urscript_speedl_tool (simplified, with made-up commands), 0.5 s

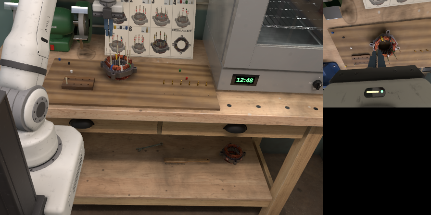R -168 575 1165, 0 100 0, 100 0 3, 4. Base. Camera 767, 5 63 78, 100 -7 0

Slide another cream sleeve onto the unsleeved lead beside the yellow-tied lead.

speedl(in_tool([-0.001, 0.000, 0.023, 0.00, 0.00, 0.00]), a=5)
rq_move(255)
set_base([0.000, 0.000, 0.000])
